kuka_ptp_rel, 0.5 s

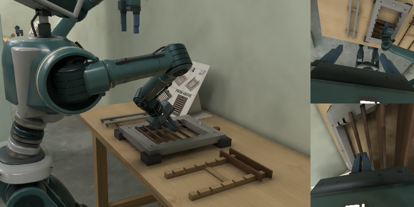R joints 99 5 -127 101 -136 66 29, 516 1 855, 70 0 -71, -71 0 -70, 6. L joints 131 38 -90 87 124 -115 57, 404 189 1242, 0 0 -100, 0 -100 0, 110. Torso joints 367. Base. Camera -176 -1083 1344, 46 84 -29, 88 -48 1

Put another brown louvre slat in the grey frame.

R: PTP_REL {A1 0.02, A2 -0.07, A3 -0.03, A4 -0.02, A5 -0.03, A6 0.04, A7 -0.10}
R: GRIP(20.9)
